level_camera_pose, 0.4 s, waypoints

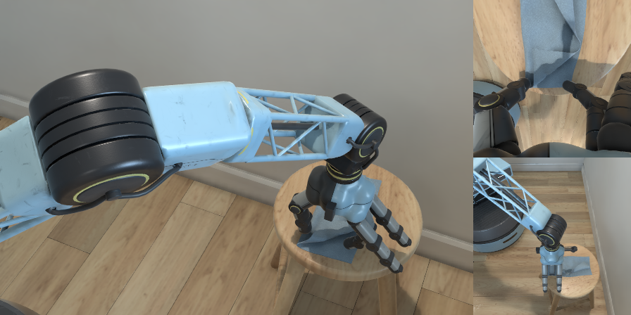R 153 990 719, -1 100 1, 91 1 -41, 62, tips 0 -54 176, 30 123 158, 0 31 178, -30 123 158. Camera 1480, -2 73 68, 100 3 0
R538747430499600501591501459062t500500500i500500500m500500500r500500500

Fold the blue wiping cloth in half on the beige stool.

R538749430498600500591502459062i500502498r500501499
